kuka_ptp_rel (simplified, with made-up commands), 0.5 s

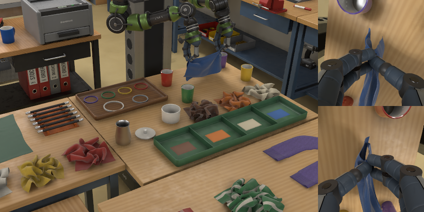R joints -48 -15 124 -20 -86 -139, 297 -9 150, -16 0 -99, -98 -9 16, 0, tips 0 -7 145, 12 4 146, -12 5 147. L joints -11 -34 136 -13 -75 -157, 275 201 150, -16 -1 -99, 97 20 -16, 0, tips 0 6 145, 12 -3 146, -12 -5 147. Torso joints 736. Base. Camera 1860 -1159 1003, -73 46 -50, 52 85 1

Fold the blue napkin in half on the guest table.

R: PTP_REL {A1 -0.82, A2 -0.26, A3 0.25, A4 -0.76, A5 -2.62, A6 3.61}
L: PTP_REL {A1 0.80, A2 1.52, A3 -0.78, A4 1.89, A5 -1.65, A6 -3.26}
L: GRIP(0.5)
